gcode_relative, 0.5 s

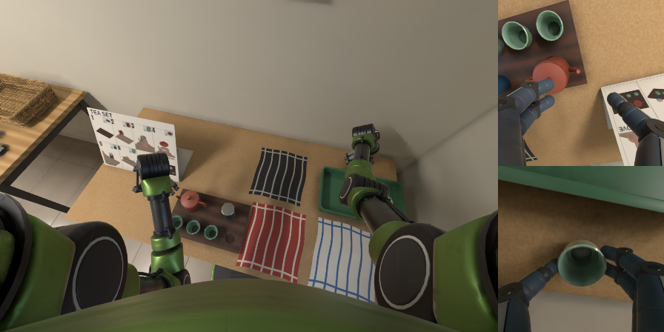R 611 -527 800, 0 0 -100, -4 100 0, 46, tips 0 -32 145, 12 32 147, -12 31 147. L 395 335 953, 0 0 -100, 53 85 0, 66, tips 0 42 145, 12 -41 147, -12 -41 147. Base. Camera 99 1 1655, 48 1 -88, 2 -100 0

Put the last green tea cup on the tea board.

T1 G91 G1 X-2.1 Y1.9 Z54.4 A0.0 B0.0 C0.5 S31.4
T2 G91 G1 X0.0 Y0.0 Z0.0 A0.0 B0.0 C0.0 S66.9
